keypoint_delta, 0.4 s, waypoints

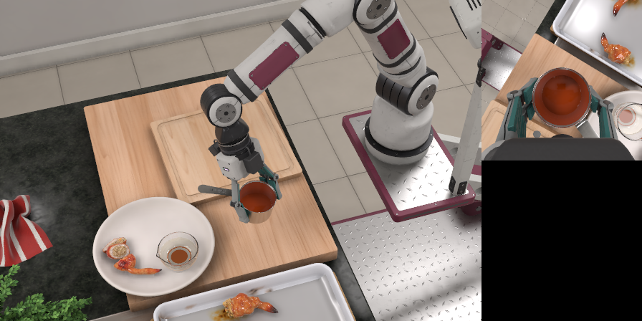R 1 1306 1060, 27 93 -24, -68 1 -74, 77. Camera 1445, -2 74 67, 100 3 0

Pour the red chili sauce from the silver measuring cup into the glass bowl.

R424493482457513508468512546
